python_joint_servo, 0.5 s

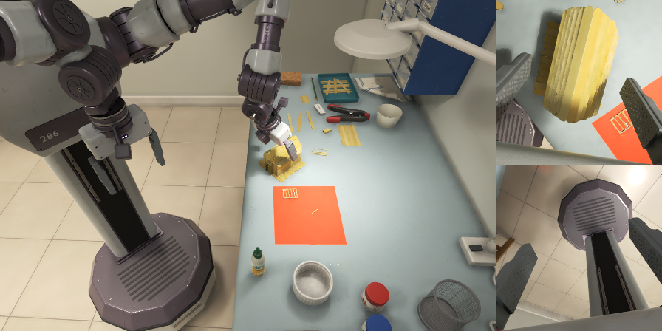R joints 125 0 -92 126 -66 26 -139, 306 43 267, 0 0 -100, 0 -100 0, 104. L joints -55 133 11 130 -57 -20 66, 330 460 82, 0 39 -92, 100 -1 0, 100. Torso joints 680. Camera 798 -53 739, -53 43 -73, 66 75 -4
right.servo_j([2.176, -0.006, -1.609, 2.204, -1.154, 0.451, -2.419])
right.gripper.move(0.104)
left.servo_j([-0.957, 2.313, 0.194, 2.271, -0.988, -0.350, 1.144])
left.gripper.move(0.100)
torso.move(0.680)

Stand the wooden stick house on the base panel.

right.servo_j([2.176, -0.005, -1.609, 2.206, -1.153, 0.451, -2.418])
left.servo_j([-1.087, 2.278, 0.204, 2.182, -0.914, -0.427, 1.065])
left.gripper.move(0.062)
